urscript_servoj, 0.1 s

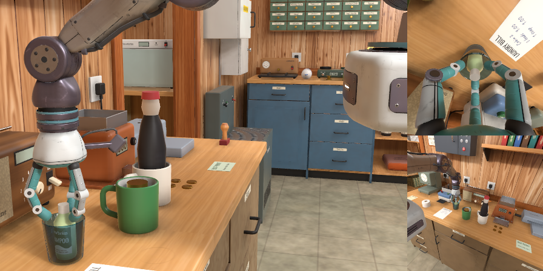R joints -8 85 42 53 -87, 552 74 939, 0 0 -100, -10 100 0, 36, tips 0 -26 123, 21 12 123, -21 12 123. Torso joints 830. Camera 179 689 1194, 24 -95 -20, -97 -24 0
servoj([-0.1463, 1.4781, 0.7398, 0.9243, -1.5197])
rq_move(178)
set_thumb([0.000, -0.026, 0.123])
set_index([0.021, 0.012, 0.123])
set_middle([-0.021, 0.012, 0.123])
set_torso([0.830])

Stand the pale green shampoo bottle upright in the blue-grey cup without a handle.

servoj([-0.1467, 1.4770, 0.7415, 0.9231, -1.5193])
rq_move(155)
set_thumb([0.000, -0.030, 0.123])
set_index([0.026, 0.015, 0.123])
set_middle([-0.026, 0.015, 0.123])
